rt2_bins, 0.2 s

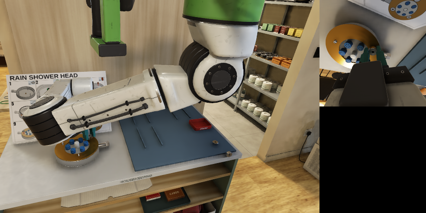R 775 212 912, 0 0 -100, 40 -92 0, 23. Base. Camera -5 287 1463, 78 -41 -47, -43 -90 7

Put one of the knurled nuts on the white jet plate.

0 128 128 128 129 128 47 214 128 128 128
